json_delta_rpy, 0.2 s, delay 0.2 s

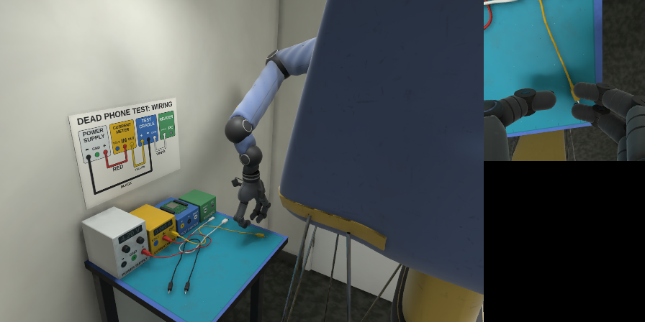R 433 -181 64, -1 -6 -100, -14 -99 6, 20, tips 0 -22 159, 15 20 160, -15 21 160. Camera -67 614 660, 53 -77 -35, -82 -57 1

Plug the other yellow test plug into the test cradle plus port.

{"arm": {"position": {"x": -2.7, "y": -5.3, "z": -8.1}, "rotation": {"roll": 0.1, "pitch": -0.1, "yaw": 6.2}}}
